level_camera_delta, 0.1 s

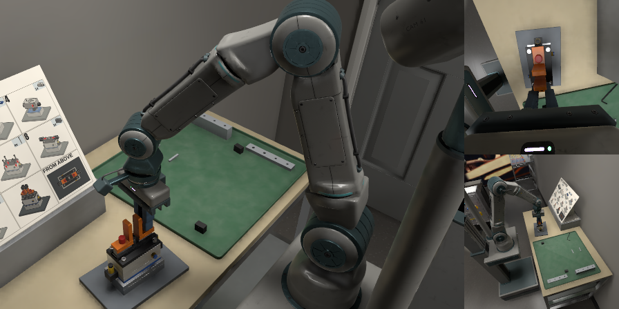R -122 767 729, -1 100 0, -72 0 70, 12. Base. Camera 922, 5 62 79, 100 -8 0

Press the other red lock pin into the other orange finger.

R500508500500500500488 B500500500
